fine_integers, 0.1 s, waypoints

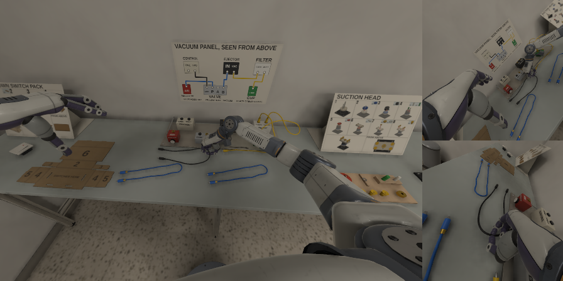R 596 -121 18, -8 3 -100, 37 93 0, 0, tips 18 37 106, 19 52 107, 6 45 63, -10 42 56, -22 42 51. L 459 220 377, 26 -22 -94, -72 60 -34, 96, tips 15 12 123, 21 -106 124, 4 -106 125, -13 -107 122, -28 -104 102. Base. Head -13 46. Camera 128 -19 616, 68 -16 -72, -23 -97 0
59587,-12097,1801,-5828,-29987,-196,0,1818,3720,10602,1919,5158,10733,612,4475,6276,-1038,4247,5600,-2194,4181,5096,45874,21985,37718,-12496,26793,-4770,9600,1505,1198,12309,2109,-10565,12424,397,-10619,12530,-1254,-10691,12154,-2813,-10438,10222,0,0,0,-2339,8009

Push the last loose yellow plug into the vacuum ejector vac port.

60394,-10439,1,-5859,-29930,-206,0,2016,5433,9564,2280,3588,9608,608,4380,6419,-1038,4347,5600,-2113,4066,5219,45877,21972,37637,-12558,26773,-4707,9600,1502,1196,12309,2112,-10564,12424,394,-10617,12530,-1257,-10691,12154,-2815,-10437,10222,-3,5,2,-2324,8014
